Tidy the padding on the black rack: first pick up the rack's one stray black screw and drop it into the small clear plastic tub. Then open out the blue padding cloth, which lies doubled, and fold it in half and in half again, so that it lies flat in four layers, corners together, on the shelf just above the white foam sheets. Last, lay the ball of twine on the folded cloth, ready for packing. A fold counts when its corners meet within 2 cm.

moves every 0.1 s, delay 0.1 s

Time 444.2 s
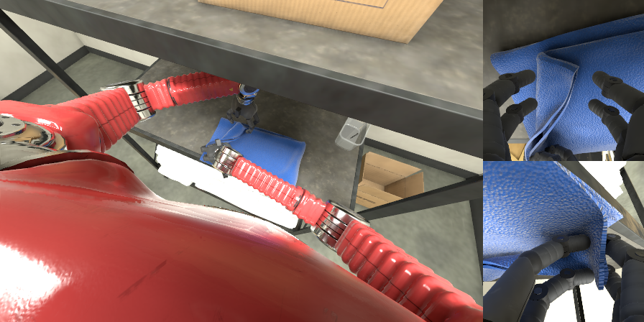C563 R472652344470574561406490467000t519519634i518531647m482532647r482525628e558606263 L501641369491599512581514443062t519539647i518461647m482461647r482539647e428580337 E525563

L502510498502503504500
L500511499502502504500
L500512499502502504500i500501500m500501500
L501512498502503504500
L501511499502503504500
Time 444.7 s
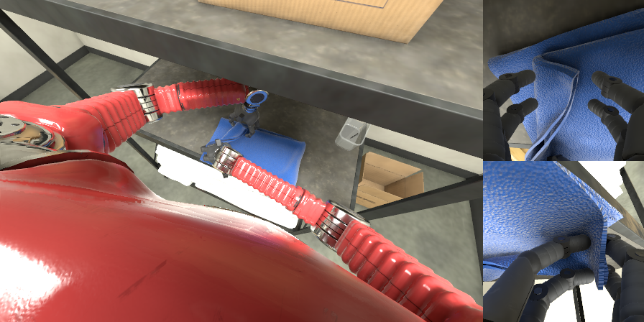C563 R472652344470574561406490467000t519519634i518531647m482532647r482525628e558606263 L501647368484597516577523440061t519538647i518461647m482462647r482538647e432582337 E525563

L500510499502502504500
L500506499
hold
hold
hold
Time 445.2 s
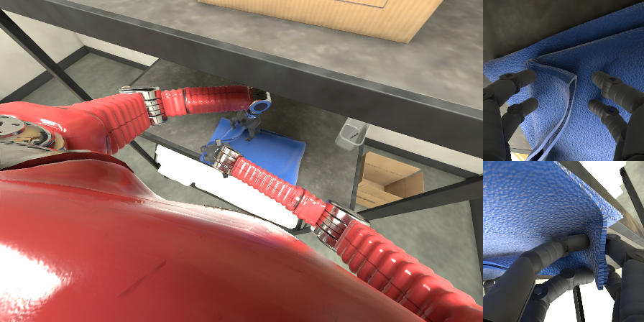C563 R472652344470574561406490467000t519519634i518531647m482532647r482525628e558606263 L501651369480596519574527439060t519538647i518462647m482462647r482538647e434582337 E525563

hold
L497500501501499501500
L494501502502499502500
L492500503502499503500
L491499503503500503500t500499500i500501500m500501500r500499500
L490497504503500503500t500496499i500506499m500506499r500494499
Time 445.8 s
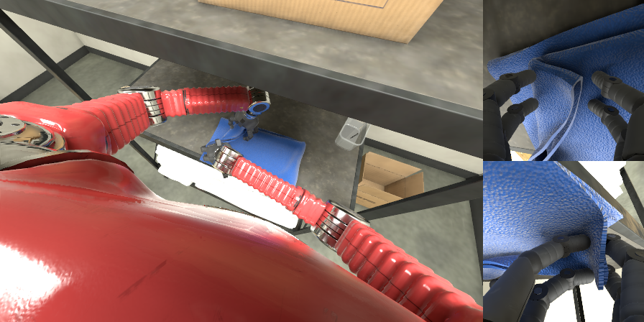C563 R472652344470574561406489467000t519519634i518531647m482532647r482525628e558606263 L498651370477595522574532441060t519538647i518462647m482462647r482538647e434582337 E525563

L490495504t500491498i500513498m500513498r500487498
L492493505501500501500t500484497i500523495m500523495r500477495
L494492505t500477494i500530491m500530491r500470491
L495491504t500484496i500521494m500521494r500479494
L496491503t500492498i500509498m500509498r500491498
